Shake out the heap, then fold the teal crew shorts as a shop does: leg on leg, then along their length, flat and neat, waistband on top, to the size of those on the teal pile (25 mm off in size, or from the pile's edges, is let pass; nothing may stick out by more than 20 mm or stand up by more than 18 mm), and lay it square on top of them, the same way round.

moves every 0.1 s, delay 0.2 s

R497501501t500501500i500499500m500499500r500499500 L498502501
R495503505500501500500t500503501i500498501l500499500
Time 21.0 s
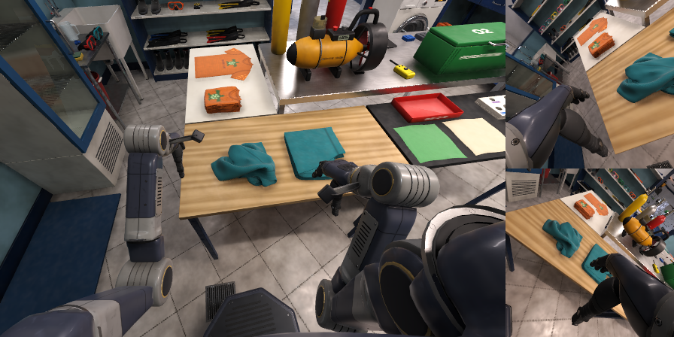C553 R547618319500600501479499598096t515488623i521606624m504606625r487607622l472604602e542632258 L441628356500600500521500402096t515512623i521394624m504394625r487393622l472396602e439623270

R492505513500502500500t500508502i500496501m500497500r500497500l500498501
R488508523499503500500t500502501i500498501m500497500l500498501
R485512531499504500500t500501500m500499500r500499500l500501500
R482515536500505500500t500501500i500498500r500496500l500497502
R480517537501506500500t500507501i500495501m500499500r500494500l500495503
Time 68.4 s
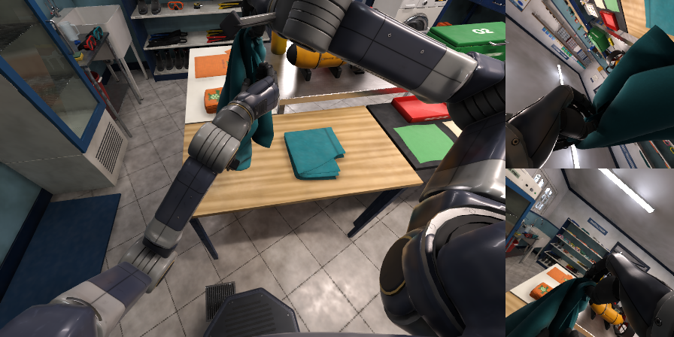C553 R499544379480577561476436573001t518542623i524559627m504557625r487550622l472551609e586544317 L500567366479500598402500479012t515466624i521440625m504439625r488439621l472437609e439618278

hold
hold
hold
hold
hold
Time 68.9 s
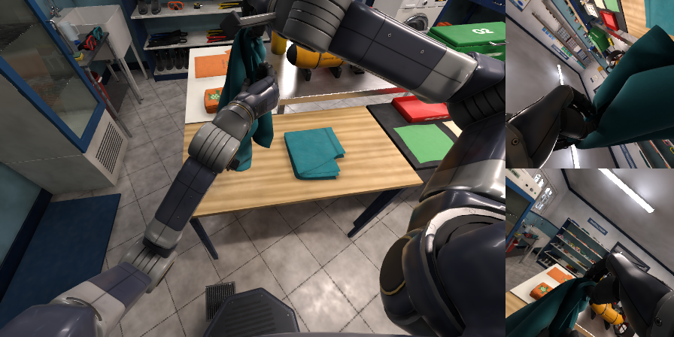C553 R499544379480577561476436573001t518542623i524559627m504557625r487550622l472551609e586544317 L500567366479500598402500479012t515466624i521440625m504439625r488439621l472437609e439618278

hold
hold
hold
hold
hold
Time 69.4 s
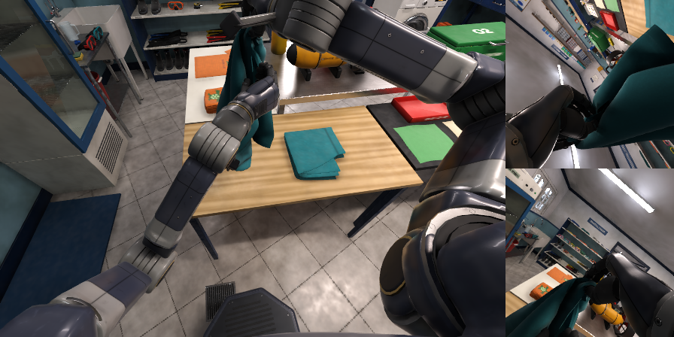C553 R499544379480577561476436573001t518542623i524559627m504557625r487550622l472551609e586544317 L500567366479500598402500479012t515466624i521440625m504439625r488439621l472437609e439618278

hold
hold
hold
hold
hold
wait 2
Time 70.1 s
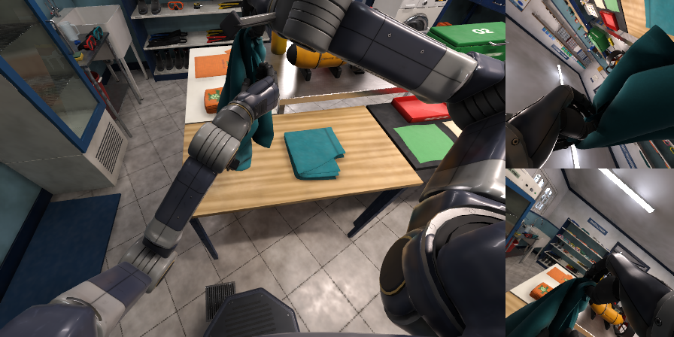C553 R499544379480577561476436573001t518542623i524559627m504557625r487550622l472551609e586544317 L500567366479500598402500479012t515466624i521440625m504439625r488439621l472437609e439618278

hold
L498503504
L497504506
L496505507
L496505507
L496505506499500499500
L497504506
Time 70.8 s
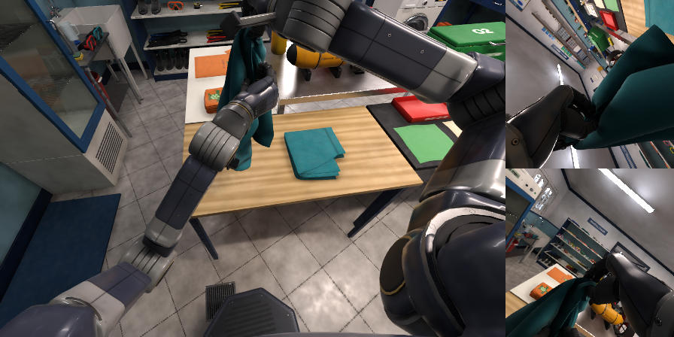C553 R499544379480577561476436573001t518542623i524559627m504557625r487550622l472551609e586544317 L500567367479500598402500479012t515466624i521440625m504439625r488439621l472437609e439618278

hold
hold
hold
hold
hold
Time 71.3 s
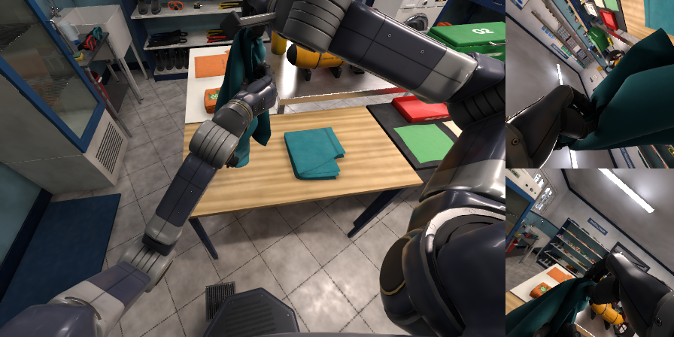C553 R499544379480577561476436573001t518542623i524559627m504557625r487550622l472551609e586544317 L499569369479501598402500479012t515466624i521440625m504439625r488439621l472437609e438618278

hold
hold
Lt500497500i500503500m500503500r500503500l500504500
L498501501t500495500i500504500m500505500r500505500l500505500
Li500505500l500505500
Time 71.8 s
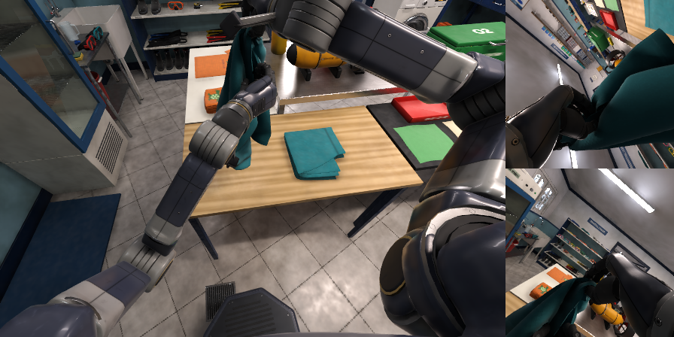C553 R499544379480577561476436573001t518542623i524559627m504557625r487550622l472551609e586544317 L499569369479501598402500479012t515466624i521440625m504439625r488439621l472437609e438618278

Lt500496500i500505500m500505500r500505500l500505500
Lt500496500i500505500m500505500r500505500l500505500
Lt500495500i500505500m500505500r500505500l501505500
Lt500494500i500506500m500506500r500505500l501506500
Lt500492499i500507498m500506499r500505500l501505500
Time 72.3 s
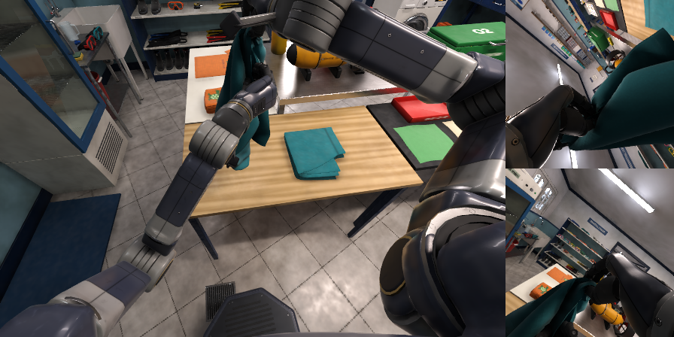C553 R499544379480577561476436573001t518542623i524559627m504557625r487550622l472551609e586544317 L499569369479501598402500479002t515462625i521445626m504446626r488445622l472444609e438618278

Lt500491498i500505498m500502499r500505500l500504500
Lt502479493i499511496m500506497
Lt503467485i498516493m500509495
Lt504462482i498519492m501510495
Lm501509495
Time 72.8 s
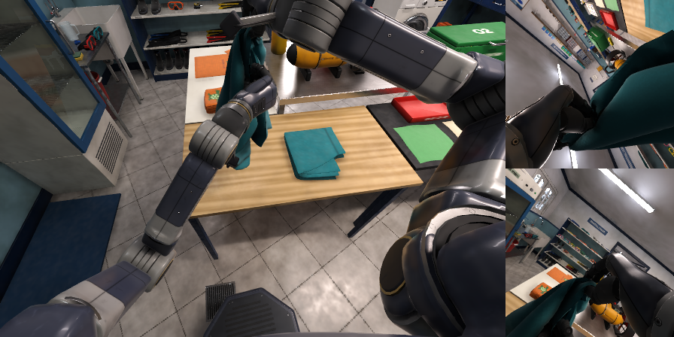C553 R499544379480577561476436573001t518542623i524559627m504557625r487550622l472551609e586544317 L499569369479501598402500479000t515463626i521449626m504449626r488452622l472451609e438618278

hold
Li499519491
hold
hold
hold
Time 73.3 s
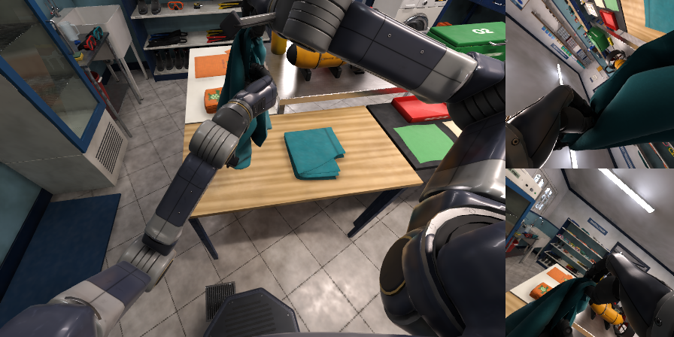C553 R499544379480577561476436573001t518542623i524559627m504557625r487550622l472551609e586544317 L499569369479501598402500479000t514461626i520449626m503451625r488453622l472451609e438618278

hold
hold
hold
hold
hold
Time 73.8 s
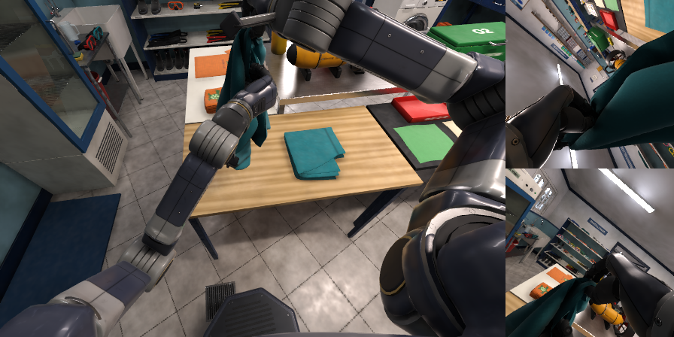C553 R499544379480577561476436573001t518542623i524559627m504557625r487550622l472551609e586544317 L499569369479501598402500479000t515460626i521448626m503451625r488453622l472451609e438618278

hold
hold
hold
hold
hold
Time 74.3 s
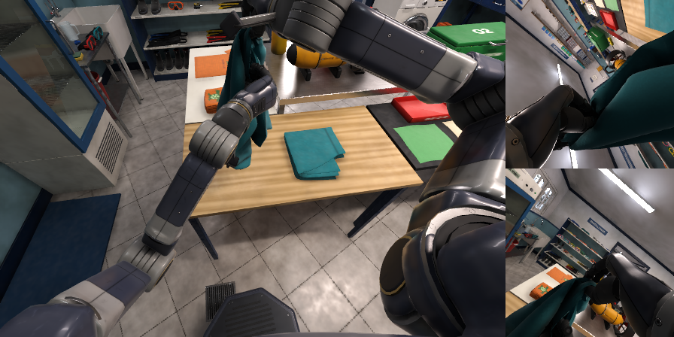C553 R499544379480577561476436573001t518542623i524559627m504557625r487550622l472551609e586544317 L499569369479501598402500479000t515460626i521448626m503451625r488453622l472451609e438618278

hold
hold
hold
hold
hold
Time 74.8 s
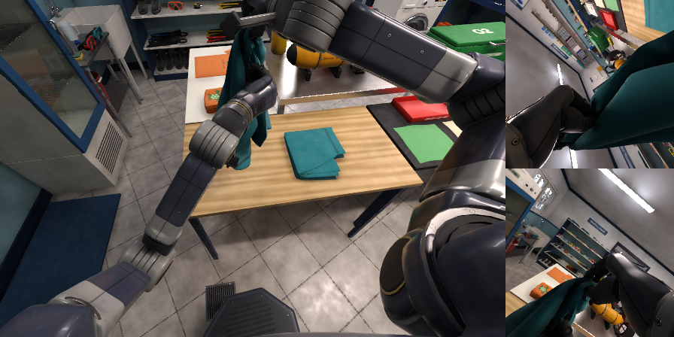C553 R499544379480577561476436573001t518542623i524559627m504557625r487550622l472551609e586544317 L499569369479501598402500479000t515460626i521448626m503451625r488453622l472451609e438618278

hold
hold
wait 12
R499501502500498500500 L497501500498501499500
R499502503500494500500 L496501499496502498500
R500503504500491500500 L494500499494502496500
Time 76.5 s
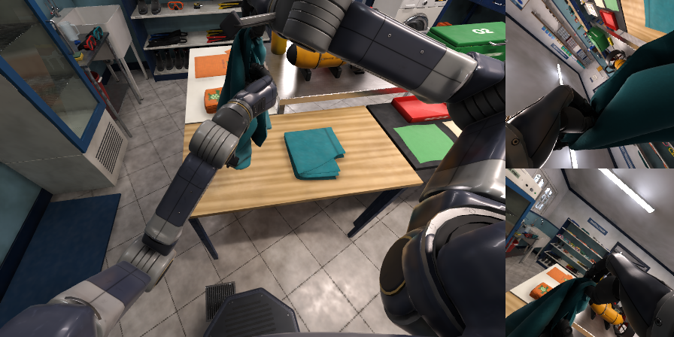C553 R499544379480577561476436573001t518542623i524559627m504557625r487550622l472551609e586544317 L499569369479501598402500479000t515461626i521448626m503451625r488453622l472451609e438618278

R501503505500489500500 L494499498491503495500
R501504506499487501500e525511480 L493498498490503495500
R500504506499486501500 L492498498490503495500
R499505506500486500500 L492498498489503494500
R499505506500486500500 L492497498489503494500
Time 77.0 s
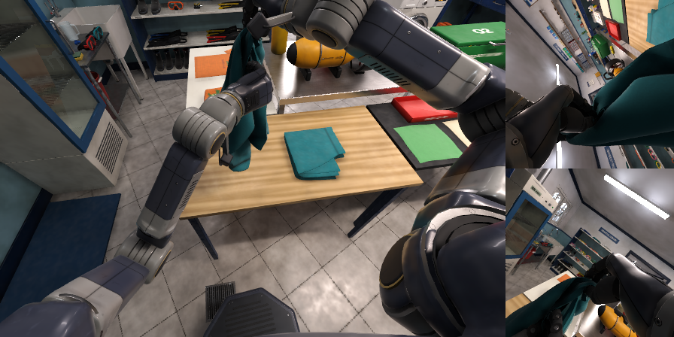C553 R500545381468577555462436567001t518542623i524559627m504556625r487550622l472551609e592548313 L497568368485517597401505484000t515460626i521448626m503451625r488453622l472451609e437615281

R499506506500486501500 L491498498489504494500
R499505506500486501500 L491498498489504494500
R499506505500486500500e510518492 L491498499489503494500
R498506505500487500500e505523495 L491498500488503494500
R497507505500488500500e501527498 L491498500488504494500
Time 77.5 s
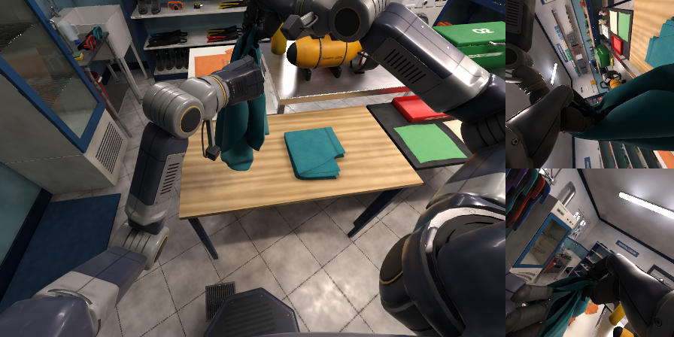C553 R500547383455577545446436555001t519542623i524559627m504556625r487550622l472551609e596553310 L494566365494537593402513488000t515460626i521448626m503451625r488453622l472451609e435611286

R496508505500489500500e499526499 L490498499488504494500
R495509505500490500500e499522499 L489498499488503493500
R495509505500490500500 L489496499488503493500
R495509505500491500500 L490496500488504494500
R494510505500491500500 L490496500488504494500
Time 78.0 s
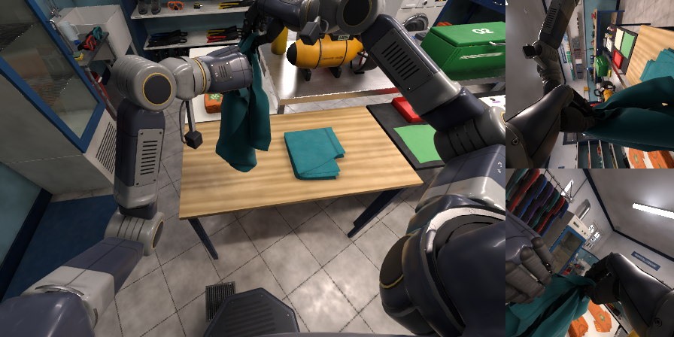C553 R499551385447576536437435543001t519542623i524559627m504556625r487550622l472551609e592563313 L491565364505555583403522491000t515460626i521448626m503451626r488452622l473451609e434606291

R494511504499490500500 L489497500487503493500
R494510504499490500500 L489497500487503493500
R494510503500490500500 L490497500488504493500
R494510503500491500500 L490497501488504494500
R495510502499493500500 L490498501488503494500
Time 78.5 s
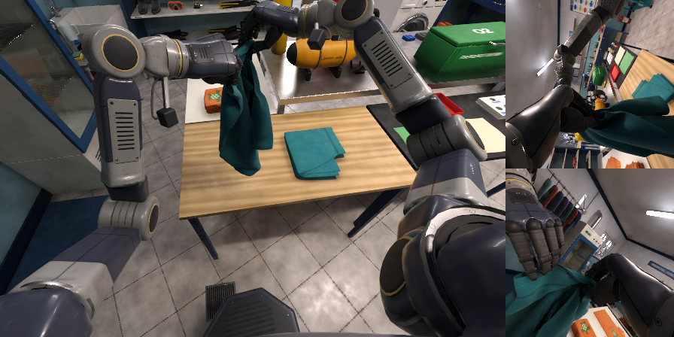C553 R496556386440576525430435529000t520542623i524559627m504556625r487550622l472551609e585571317 L486563362519573565406532491000t515460626i521448626m503450626r487452622l472451609e433599295

R495510501499495500500 L490498502488503493500
R495510500500496500500 L490498502488504493500
R495510499500496500500 L490497502488504494500
R495510499500496500500 L490497502488503494500
R495511499500496500500 L490498503488503493500
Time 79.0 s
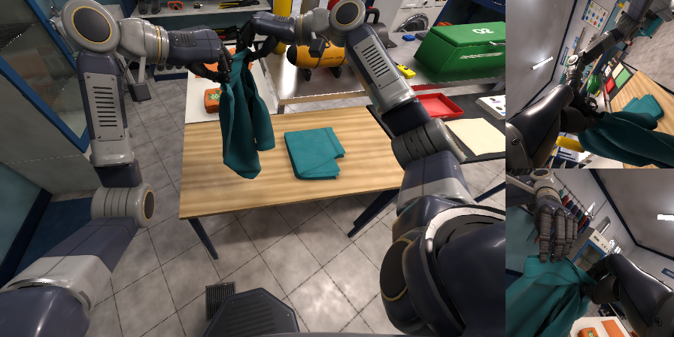C553 R494561386438576518427435521000t520542623i524559627m504556625r487550622l472551609e580575319 L482561362533583545410541490000t515460626i522448626m503450626r487452622l472451609e431594299

R495511499499496500500e505505496 L491499503488504493500
R495511498499496500500 L491498504488503494500
R495510498500496500500 L491498504489503494500
R495509498500496500500 L492498503490503494500
R496508498500497500500 L493500503492502496500
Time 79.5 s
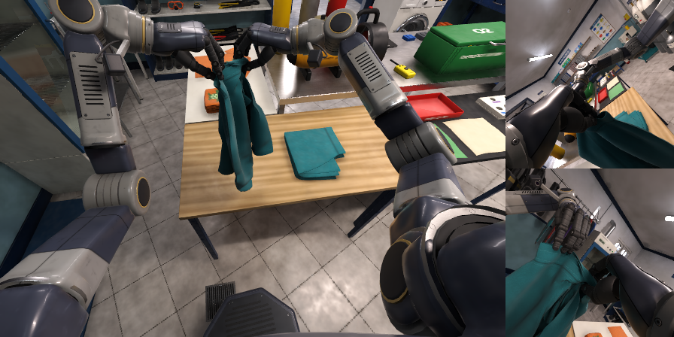C553 R492567384436576513426435516000t520542623i524559627m504555625r487550622l472551609e579577319 L479559362545586523414549485000t515460626i522448626m503450626r487452622l472451609e431587302

R497506499500498499500 L494500503494502497500
R498503500 L496500502
hold
hold
hold
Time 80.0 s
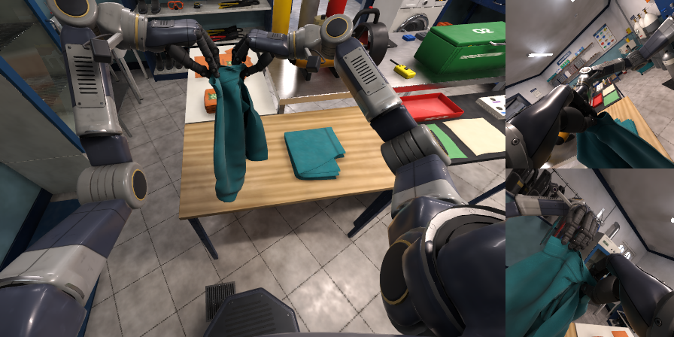C553 R491569383436576511425435513000t520542623i524559627m504555625r487550622l472551609e577579319 L477558362551585511417552483000t515460626i522448626m503450626r487452622l472451609e430584303

hold
hold
hold
hold
hold
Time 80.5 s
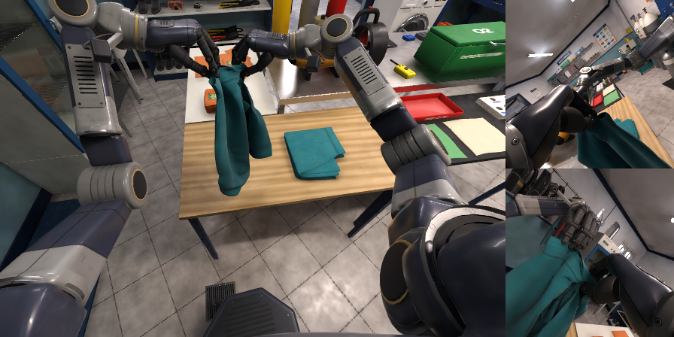C553 R491569383436576511425435513000t520542623i524559627m504555625r487550622l472551609e577579319 L477558362551585511417552483000t515460626i522448626m503450626r487452622l472451609e430584303

hold
hold
hold
hold
hold
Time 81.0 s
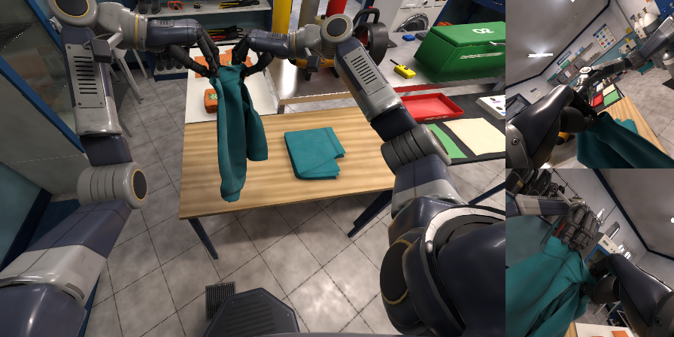C553 R491569383436576511425435513000t520542623i524559627m504555625r487550622l472551609e577579319 L477558362551585511417552483000t515460626i522448626m503450626r487452622l472451609e430584303

hold
hold
hold
hold
hold
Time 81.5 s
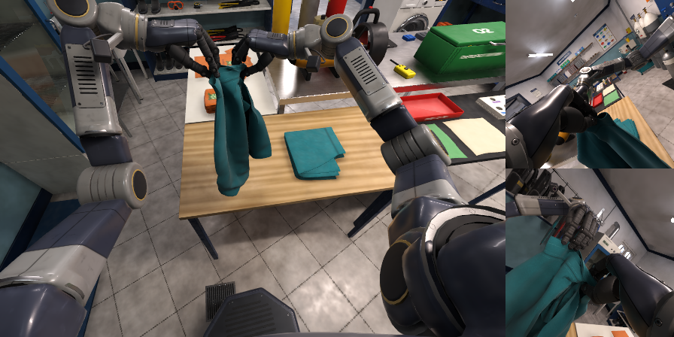C553 R491569383436576511425435513000t520542623i524559627m504555625r487550622l472551609e577579319 L477558362551585511417552483000t515460626i522448626m503450626r487452622l472451609e430584303

hold
hold
hold
hold
hold
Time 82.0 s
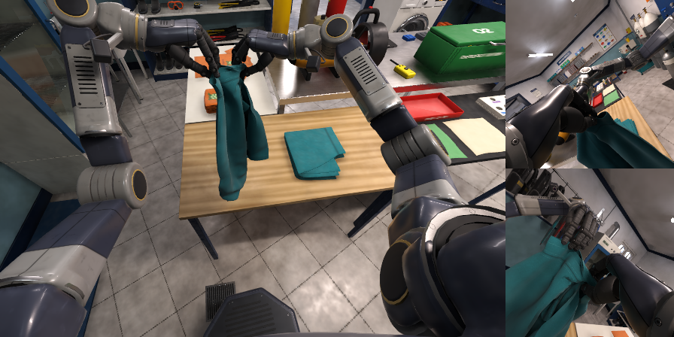C553 R491569383436576511425435513000t520542623i524559627m504555625r487550622l472551609e577579319 L477558362551585511417552483000t515460626i522448626m503450626r487452622l472451609e430584303

hold
hold
hold
hold
hold
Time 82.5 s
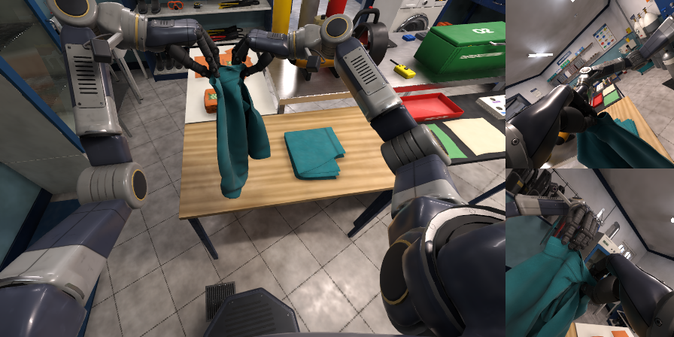C553 R491569383436576511425435513000t520542623i524559627m504555625r487550622l472551609e577579319 L477558362551585511417552483000t515460626i522448626m503450626r487452622l472451609e430584303

hold
hold
hold
hold
hold
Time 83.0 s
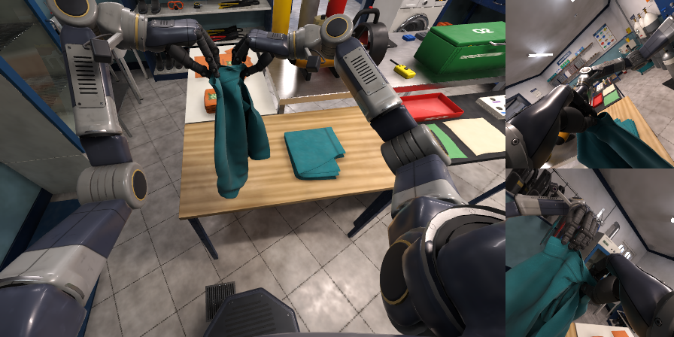C553 R491569383436576511425435513000t520542623i524559627m504555625r487550622l472551609e577579319 L477558362551585511417552483000t515460626i522448626m503450626r487452622l472451609e430584303

hold
hold
hold
hold
hold
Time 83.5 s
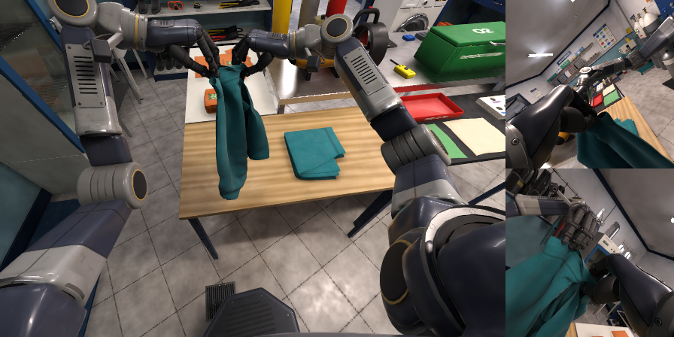C553 R491569383436576511425435513000t520542623i524559627m504555625r487550622l472551609e577579319 L477558362551585511417552483000t515460626i522448626m503450626r487452622l472451609e430584303

hold
hold
hold
hold
hold
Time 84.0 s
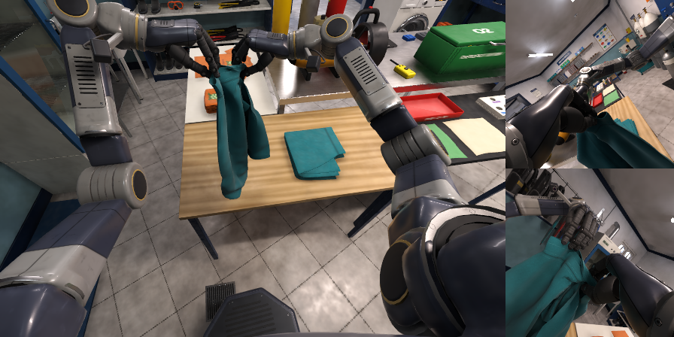C553 R491569383436576511425435513000t520542623i524559627m504555625r487550622l472551609e577579319 L477558362551585511417552483000t515460626i522448626m503450626r487452622l472451609e430584303

hold
hold
R499502501t499526487m501491496
Rt498517492i496486494m500495497r500503500l500504500
Rt496502498i497495497m500501499r500507500l501506500
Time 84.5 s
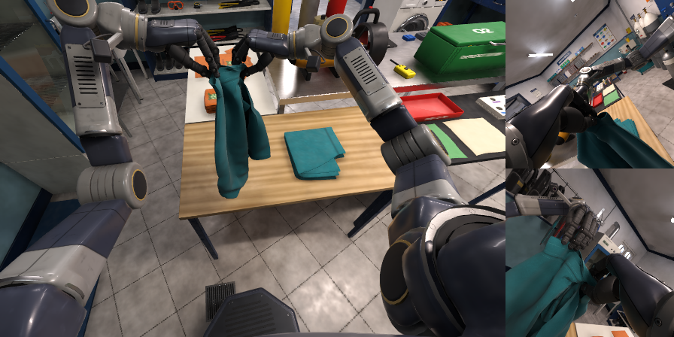C553 R491569383436576511425435513000t520542623i524559627m504555625r487550622l472551609e577579319 L477558362551585511417552483000t515460626i522448626m503450626r487452622l472451609e430584303

Rt495492501i498501499m500505500r500510500l500510500
Rt496491501i499501499m500505501r500508499
Rt497492501i499502500m500505501r500507500l500506500
Rt498495501m500502501r500503500l500503500
Rt499499500r500501500
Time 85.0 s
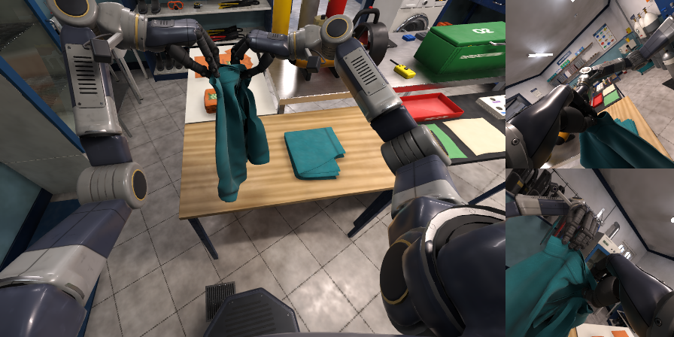C553 R491569383436576511425435513011t515534624i521560625m504560625r487560621l472561609e577579319 L477558362551585512417552483000t515460626i522448626m503450626r488453622l472451609e430584303

Rt500496500i500505500m500504500r500504500l500506500
R498502501t501495500i500506500m500505499r500506500l500507500
hold
hold
Rm500501500
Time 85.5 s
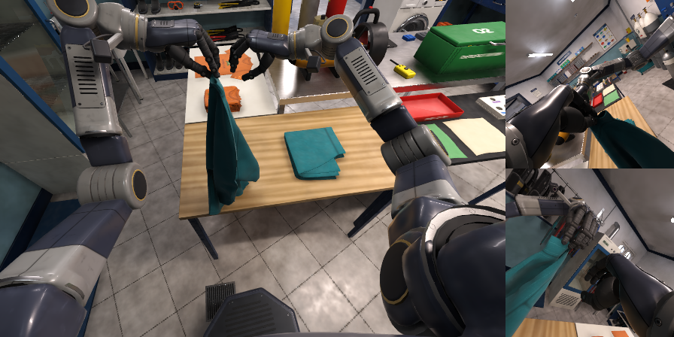C553 R491569383436576511425435513021t515529624i521564625m504565625r487565621l473567609e577579319 L477558362551585511417552483000t515460626i522448626m503450626r488453622l472451609e430584303

hold
Rt500496500i500504500m500504500r500504500l500504500
Rt500494500i500507500m500507500r500506500l500507500
Rl500506500 L498501501
Rr500503500
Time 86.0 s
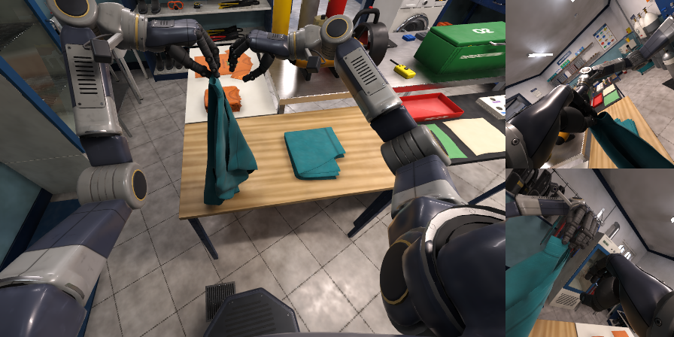C553 R491569383436576511425435513029t515524625i521569625m504569625r487570622l472572609e577579319 L477558362551585512417552483000t515460626i522448626m503450626r488453622l472451609e430584303

hold
hold
Rt500496500i500504500m500504500r500504500l500504500
R499502502t500493500i500507500m500506500r500507500l500506500
Rm500506500
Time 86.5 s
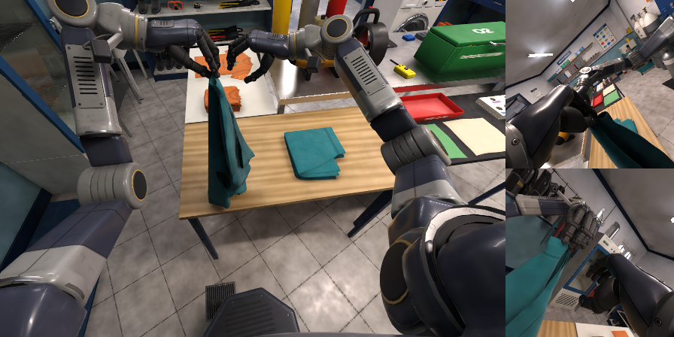C553 R491569383436576511425435513039t515520625i521574626m504574625r487574622l472576609e577579319 L477558362551585512417552483000t515460626i522448626m503450626r488453622l472451609e430584303

Rl500503500
hold
hold
hold
hold
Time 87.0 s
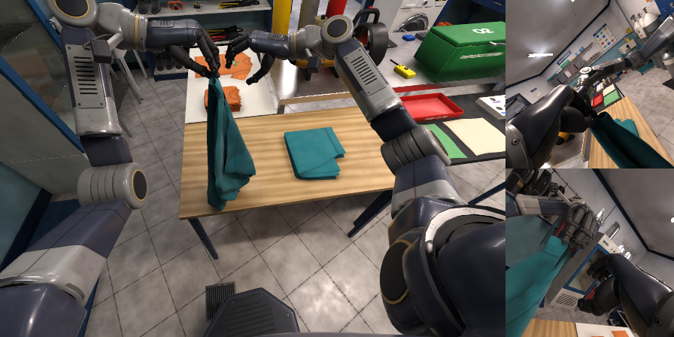C553 R491570383436576511425435513052t515514625i521580626m504580625r487581622l472583609e577579319 L477558362551585512417552483000t515460626i522448626m503450626r488453622l472451609e430584303

R499501501
R502497501t500499500m500501500r500501500l500501500 L498498502
R507492501t500497500i500502500m500502500r500502500l500503500 L498495502
R512488500 L498492501
R515486500t500496500i500504500m500503500r500503500l500503500 L498490501
